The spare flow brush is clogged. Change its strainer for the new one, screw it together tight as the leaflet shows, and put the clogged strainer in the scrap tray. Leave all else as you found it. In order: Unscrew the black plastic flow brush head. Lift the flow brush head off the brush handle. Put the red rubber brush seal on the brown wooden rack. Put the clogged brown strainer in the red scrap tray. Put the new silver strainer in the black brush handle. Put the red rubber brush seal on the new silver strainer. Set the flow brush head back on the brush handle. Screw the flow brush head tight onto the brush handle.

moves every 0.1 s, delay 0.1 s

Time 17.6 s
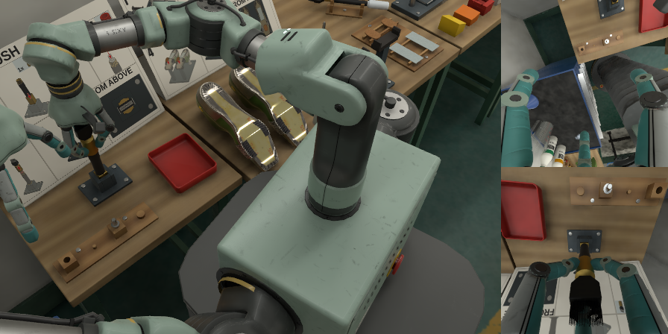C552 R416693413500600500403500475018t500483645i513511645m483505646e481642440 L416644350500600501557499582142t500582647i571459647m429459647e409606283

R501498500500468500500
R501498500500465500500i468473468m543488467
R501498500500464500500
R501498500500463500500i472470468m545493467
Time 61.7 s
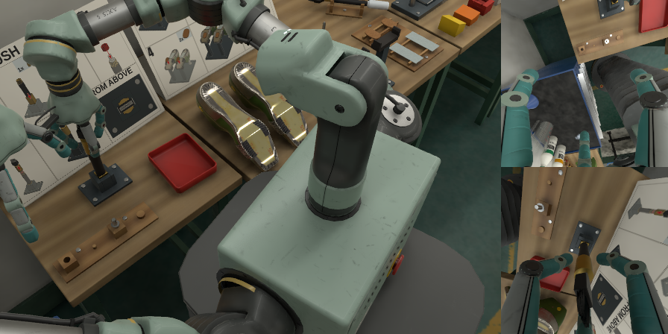C552 R416692413499600500452500588042t500471647i525515647m475514647e483622435 L416644350500600501557499582142t500582647i571459647m429459647e409606283

R502499500499566500500
R501499500500566500500
R501499500500566500500e497508501
R501499500500566500500
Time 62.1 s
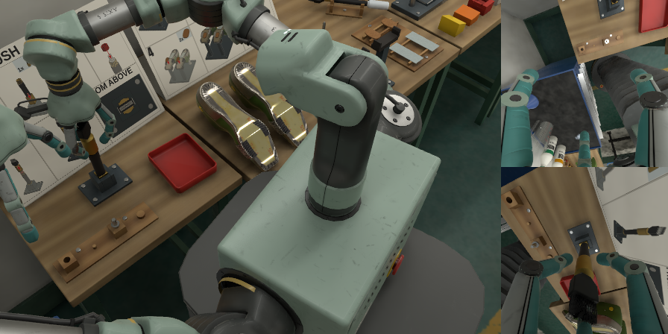C552 R416692412499600499524501597042t500471647i525515647m475514647e483623436 L416644350500600501557499582142t500582647i571459647m429459647e409606283

R502499500499567500500
R502499500500567500500
R502499500500566500500
R502498500500566500500
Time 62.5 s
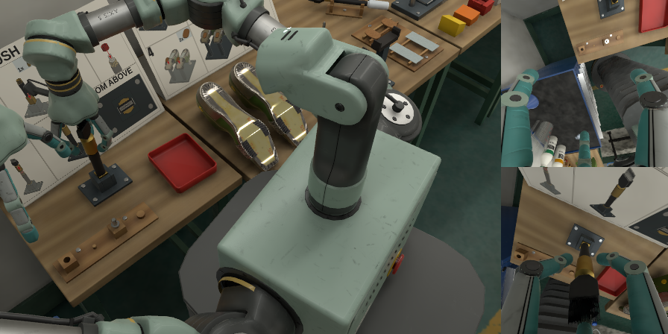C552 R416692412499600500588501547042t500471647i525515647m475514647e482625437 L416644350500600501557499582142t500582647i571459647m429459647e409606283

R502498499499566500500
R502498500499567500500
R502499500500567500500
R502499500500567500500
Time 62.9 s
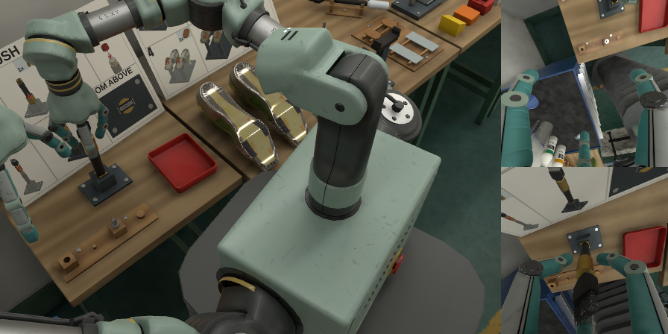C552 R415692412499600500599501484042t500471647i525515647m475514647e482626437 L416644350500600501557499582142t500582647i571459647m429459647e409606283

R502499500500566500500
R502499500499566500500
R502499500499566500500
R502499500499567500500
